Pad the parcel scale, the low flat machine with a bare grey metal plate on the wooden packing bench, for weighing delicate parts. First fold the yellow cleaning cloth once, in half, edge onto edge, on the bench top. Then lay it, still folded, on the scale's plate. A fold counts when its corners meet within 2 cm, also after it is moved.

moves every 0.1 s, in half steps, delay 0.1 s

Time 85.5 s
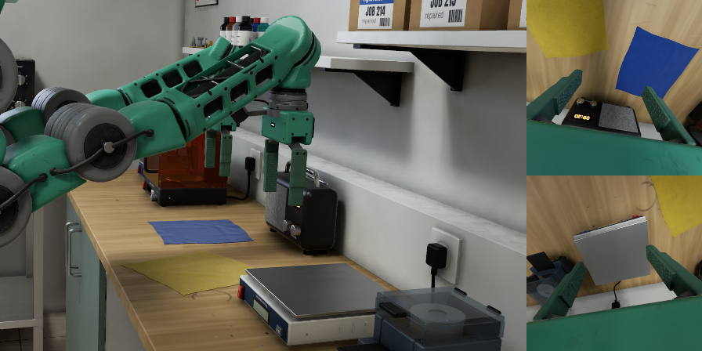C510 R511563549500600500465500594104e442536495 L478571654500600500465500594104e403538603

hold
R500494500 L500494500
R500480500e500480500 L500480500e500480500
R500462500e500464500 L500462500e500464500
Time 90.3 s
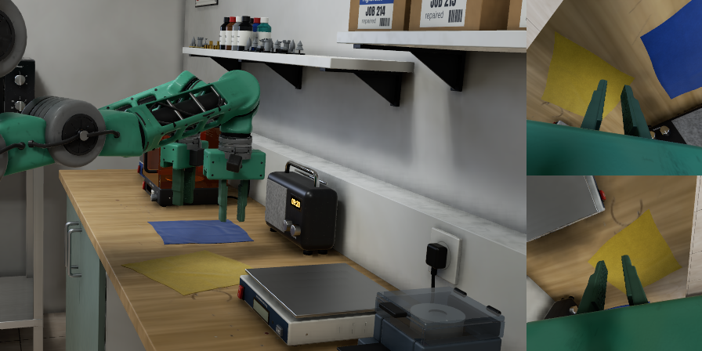C510 R489590589500600499406500467025e426537520 L461592633500600501555500583024e374556607

R484582517502448500500 L487570450500532500500
R487568513500456498500 L489558459500526500500
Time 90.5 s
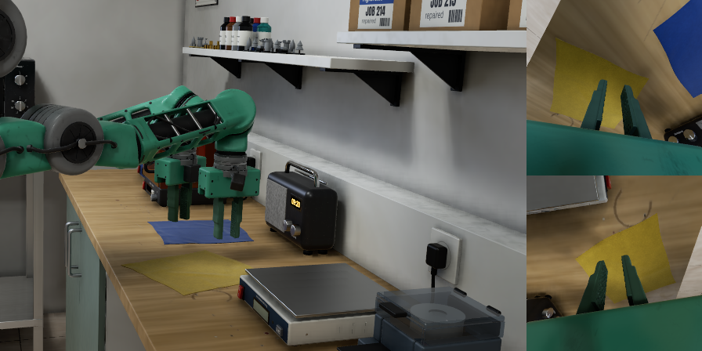C510 R487599591499600500414499449025e425540520 L460600627500600500565500576024e370559606

R492540508500474498500 L495534476500516500500
L498514491
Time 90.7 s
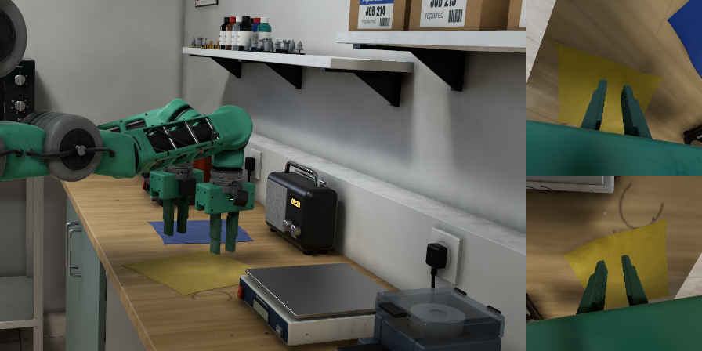C510 R486604592499600500421499439025e425542520 L459605624500600500570500571024e368562605

hold
R502500500500500500500
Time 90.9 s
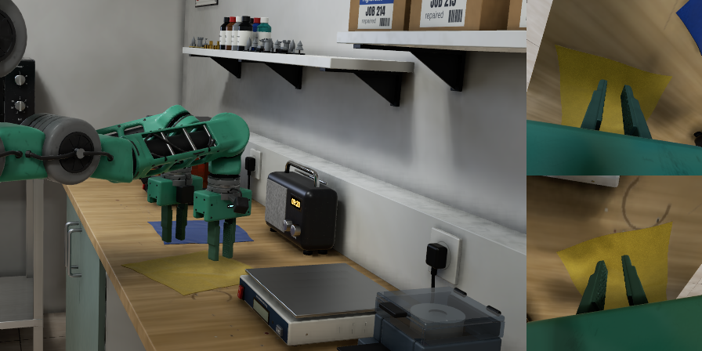C510 R485608593500600500426500433025e424543520 L458608622500600500574500568024e367562604

L500500500
hold
R500510500 L500510500
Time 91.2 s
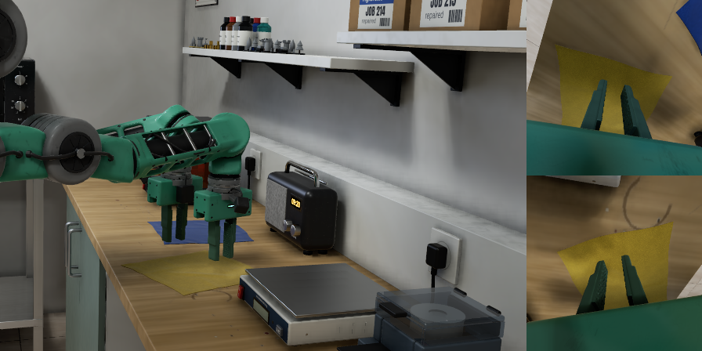C510 R485608593500600500426500433025e424543520 L458608622500600500574500568024e367562604

R500526500 L500528500
R498544500 L498544502
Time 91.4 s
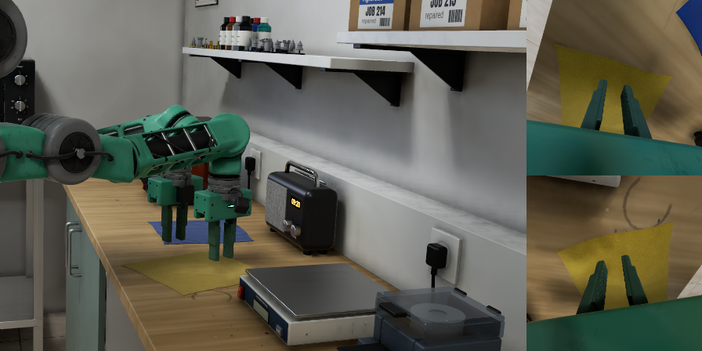C510 R485608593500600500426500433025e424543520 L458608622500600500574500568024e367562604

R498550500 L498552502
R498548500 L500546502
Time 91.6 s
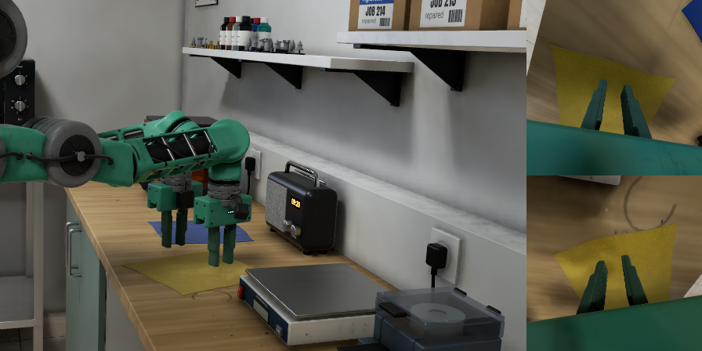C510 R485612593500600500426500433025e424544520 L458612622500600500574500568024e366564604

R500538500 L500538500
R502524500502500500492 L500526500500500498492
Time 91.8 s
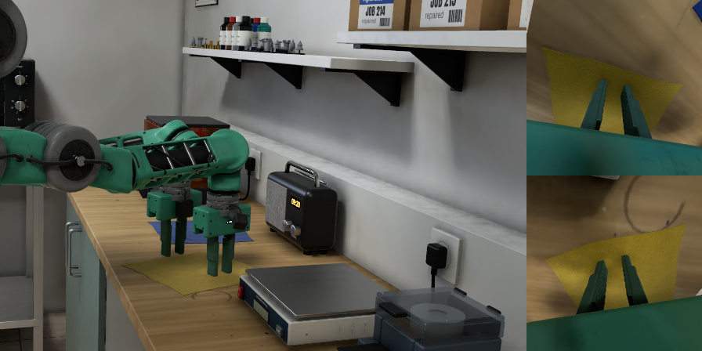C510 R485617593500600500426500433025e424546520 L458617622499600500574500568024e366565604

R502514500 L500516500
R500508500500500500490 L498508500500500500490
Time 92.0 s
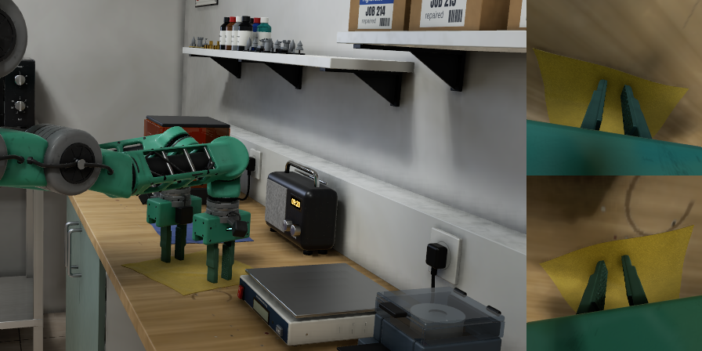C510 R485619593500600500426500433024e425547520 L458619622500600500573500568024e366566604

L498510500
L498508500500500500490
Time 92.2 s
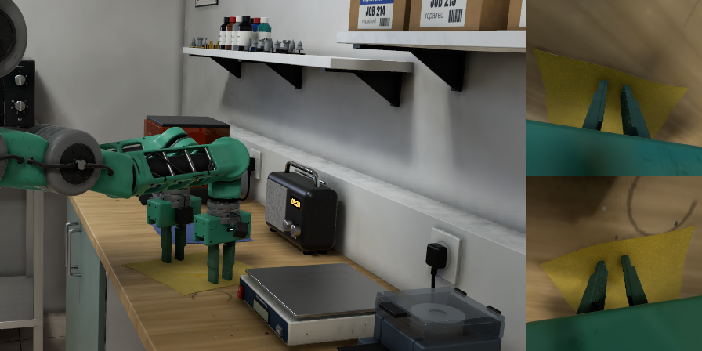C510 R485620593500600500426500433024e425547520 L458619622500600500574500568019e365566604

R497508497500500500490 L498508500500500500493
R497508497500500500493 L496508499500500500495
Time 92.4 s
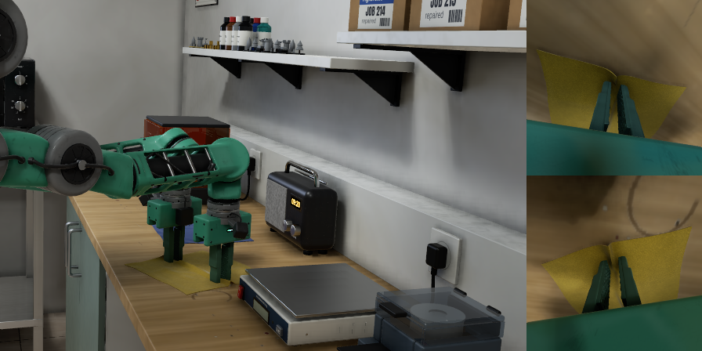C510 R485620593500600500426500433015e425547520 L458620622500600500574500568010e365566604

R498506498500500500495
hold
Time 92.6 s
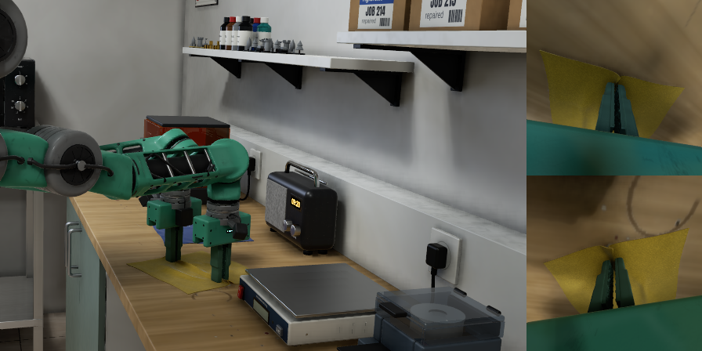C510 R485620593500600500426500433006e424547520 L458620622501600500574499568002e365566604

L496504499500500502500
hold
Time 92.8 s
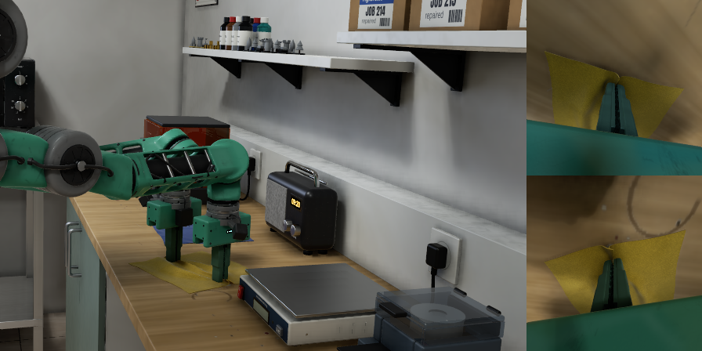C510 R485620593500600501426500433002e425547520 L458620622501600500574499568002e365566604

hold
hold
